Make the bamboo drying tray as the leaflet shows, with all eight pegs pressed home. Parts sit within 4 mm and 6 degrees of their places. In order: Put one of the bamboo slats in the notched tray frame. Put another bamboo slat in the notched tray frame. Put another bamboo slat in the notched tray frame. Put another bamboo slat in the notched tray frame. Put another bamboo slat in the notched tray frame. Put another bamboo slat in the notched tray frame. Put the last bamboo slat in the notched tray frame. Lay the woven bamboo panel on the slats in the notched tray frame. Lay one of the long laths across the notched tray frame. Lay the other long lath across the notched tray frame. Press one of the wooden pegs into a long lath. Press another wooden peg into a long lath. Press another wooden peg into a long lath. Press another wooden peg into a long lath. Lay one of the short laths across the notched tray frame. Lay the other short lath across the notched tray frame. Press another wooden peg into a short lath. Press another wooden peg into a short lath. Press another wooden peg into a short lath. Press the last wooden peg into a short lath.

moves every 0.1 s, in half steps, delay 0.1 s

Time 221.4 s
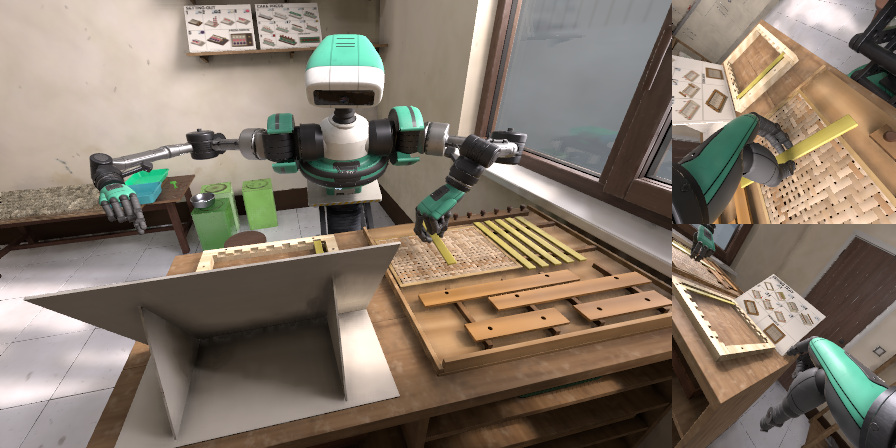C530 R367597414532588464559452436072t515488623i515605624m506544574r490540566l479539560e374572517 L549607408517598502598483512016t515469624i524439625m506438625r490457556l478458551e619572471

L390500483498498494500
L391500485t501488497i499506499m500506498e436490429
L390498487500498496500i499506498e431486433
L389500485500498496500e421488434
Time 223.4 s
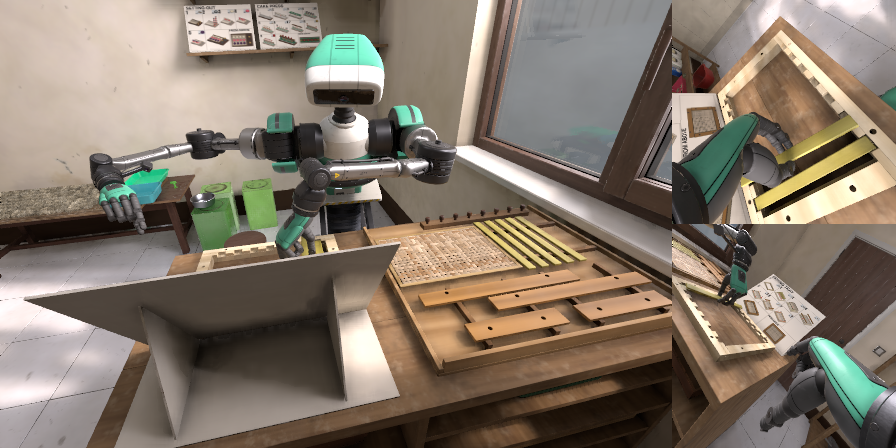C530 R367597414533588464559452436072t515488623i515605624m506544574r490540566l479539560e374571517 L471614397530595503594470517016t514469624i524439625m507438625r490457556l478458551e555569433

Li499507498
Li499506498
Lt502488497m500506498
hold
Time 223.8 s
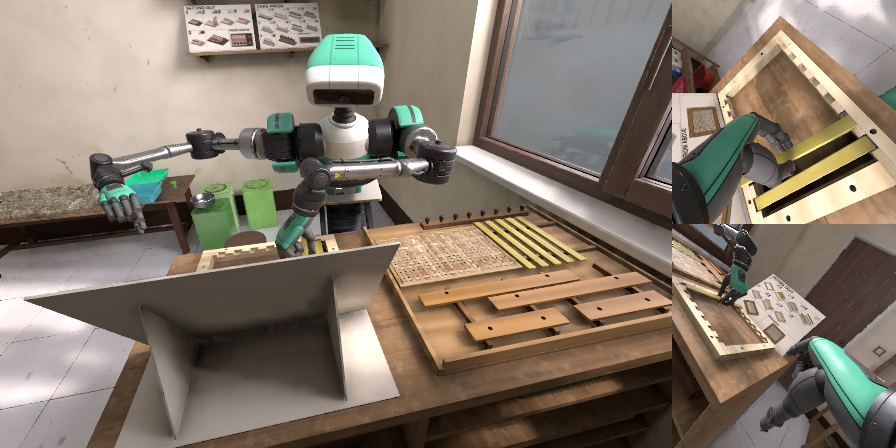C530 R367597414533588464559452436072t515488623i515605624m506544574r490540566l479539560e374571517 L471614397530595503594470517015t514469624i524439625m506438625r490457556l478458551e555569433

hold
Lt501489497m500505498
Lt501490497i499505499
Lt501491497m500504498
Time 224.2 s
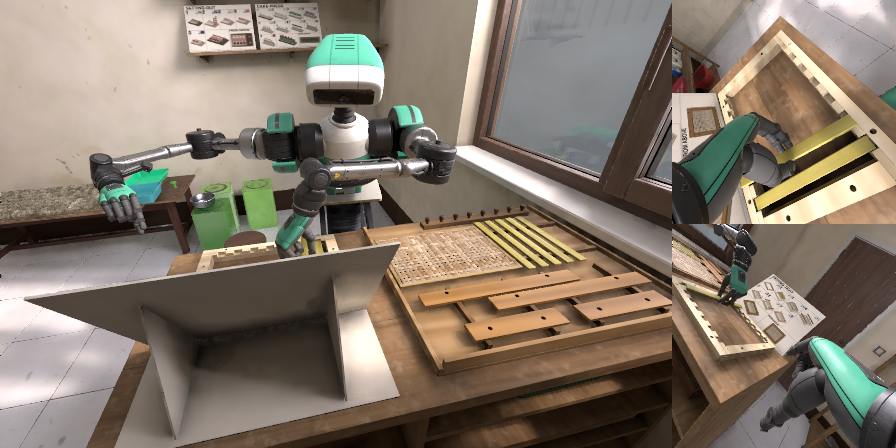C530 R367597414533588464559452436072t515488623i515605624m506544574r490540566l479539560e374571517 L471614397530595503594470517016t515469624i524439625m506438625r490457556l478458551e555569433

hold
hold
hold
Lt501488497i499506498m500505498
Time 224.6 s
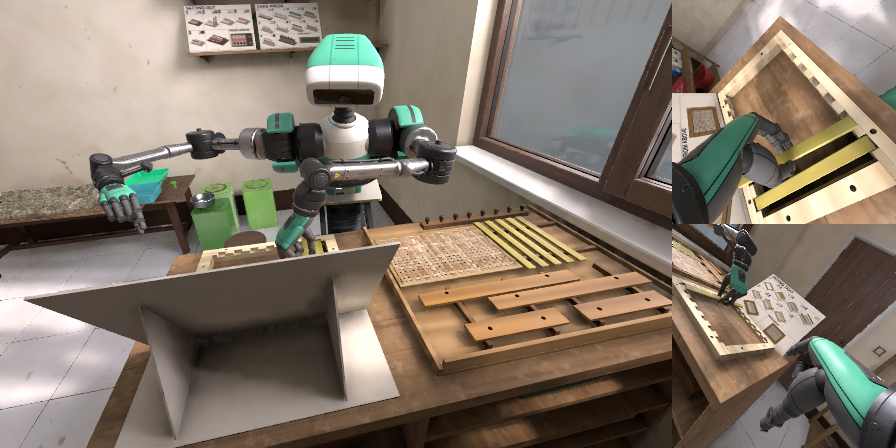C530 R367597414533588464559452436072t515488623i515605624m506544574r490540566l479539560e374571517 L471614397530595503594470517016t515469624i524439626m507438625r490457556l478458551e555569433

Lt501487497i499507498m499506498
hold
hold
Lt501489497i499506498
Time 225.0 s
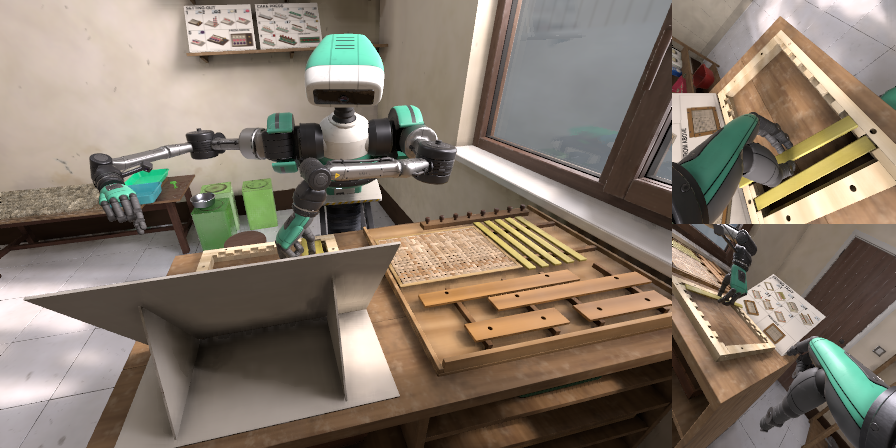C530 R367597414533588464559452436072t515488623i515605624m506544574r490540566l479539560e374571517 L471614397530595503594470517016t515469624i524439626m506438625r490457556l478458551e555569433

Lt501491497i499505498m500504498
Lt501492498m500503499
Lt501493498i499504499
Lt501491498i499505499m500504499
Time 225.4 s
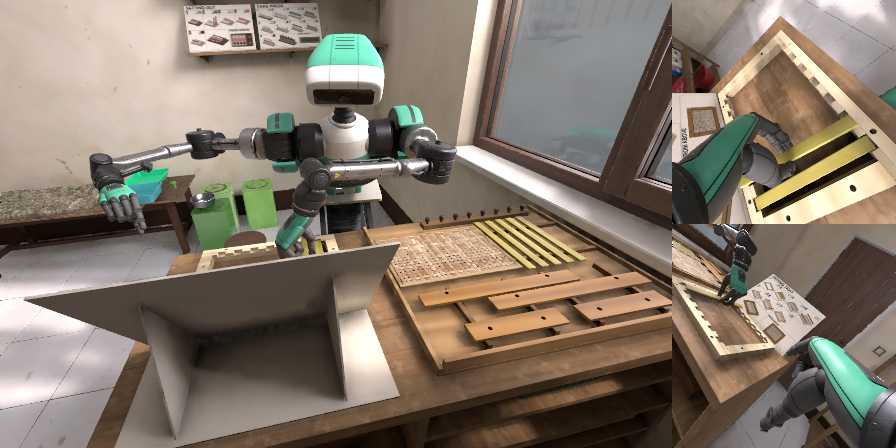C530 R367597414533588464559452436072t515488623i515605624m506544574r490540566l479539560e374571517 L471614397530595503594470517016t515469624i524439625m506438625r490457556l478458551e555569433

L500500500t501489497m500505498
L499504498500494504500i499506498
L501508497498490507500t501490497
L502508499500492504500t501491498m500504499
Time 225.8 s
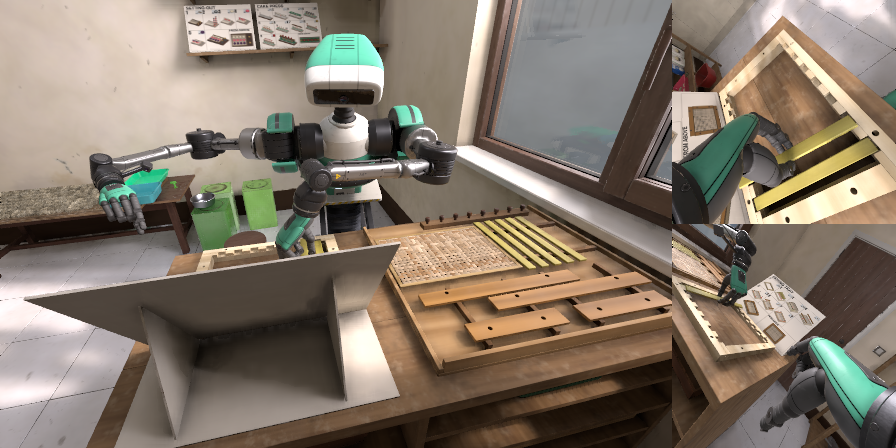C530 R367597414533588464559452436072t515488623i515605624m506544574r490540566l479539560e374571517 L471615397528596504594472519016t515469624i523439626m506438625r490457556l478458551e555569433

L501506502i500505499
L500504504
L498502507
L500502504503500501500t501492498
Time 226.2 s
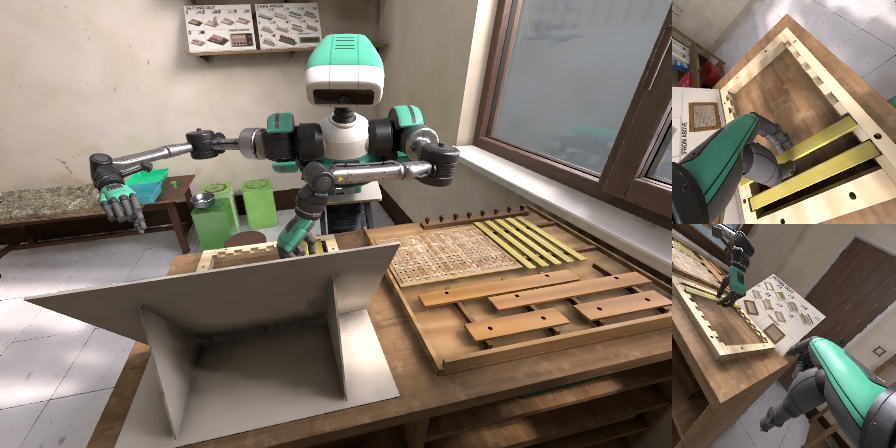C530 R367597414533588464559452436072t515488623i515605624m506544574r490540566l479539560e374571517 L471616397527596505594473522016t515469624i524439626m506438626r490457556l478458551e557570433

L498504501t501494499i499504499m500503499r500500501l501501501
L495504498503498501500t501495499i499503499m500502499r500501502l501501502
L493502498501498504500t500496499i499502499r500501503l501501503
L499502498498500518500t500497499m500501499r500501503l500501503
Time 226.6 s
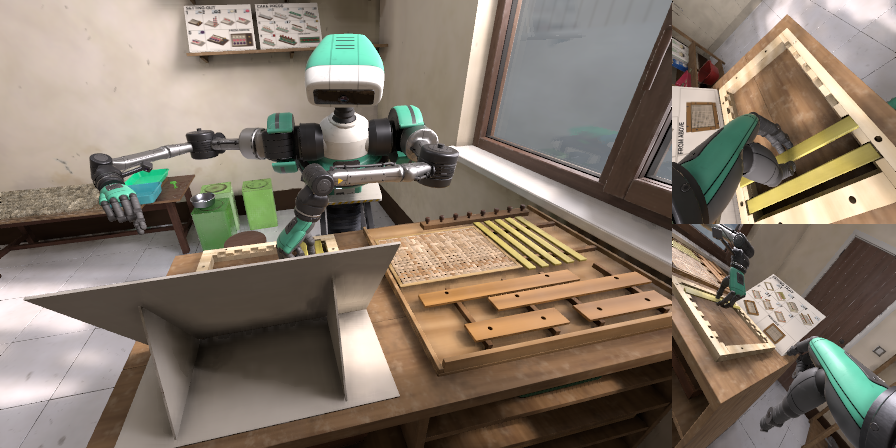C530 R367597414533588464559452436072t515488623i515605624m506544574r490540566l479539560e374571517 L470617397526596506594473522017t515470625i524439626m507438626r490458558l479459553e556571433

L506504500495500530500r500501503l500501503e562526504
L511506500493500537500t501495499m500501500r500501503
L510508503495500536500t501491498i500504499m500503499r500500501l501500500
L507504502496500523500t501488497i500505499m500505499r500499498l501499498
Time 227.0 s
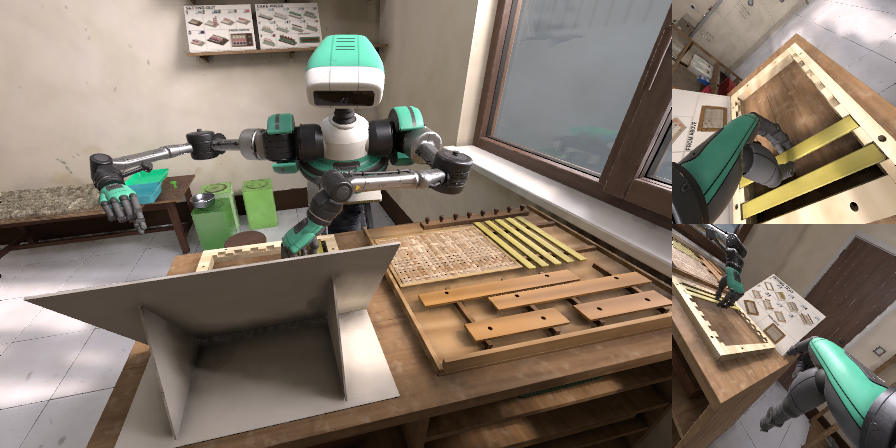C530 R367597414533588464559452436072t515488623i515605624m506544574r490540566l479539560e374572517 L471618397505600503597495522017t515470624i523439625m507437625r490459561l478460556e566576434

L503502501t501489497
Lt501491497i499506498r500499497l500499498
Lt501493498i499505498m499504498r500499497l500500498
Lt501495499i499504499m499503499r500499499
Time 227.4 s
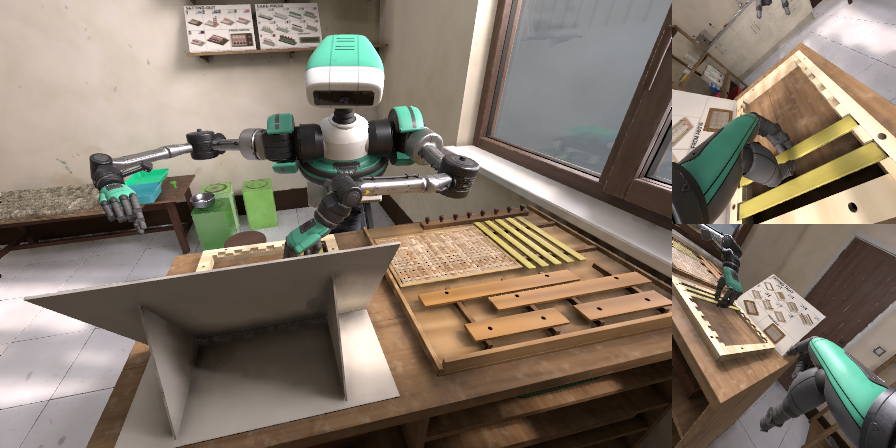C530 R367597414533588464559452436072t515488623i515605624m506544574r490540566l479539560e374572517 L471619397498600501597501522016t515469624i524439626m507438626r490458559l479459553e571580436

Li499503499l501500500
Lt501491498i499504499m500503499r500500501l500500501
Lt501492498
hold
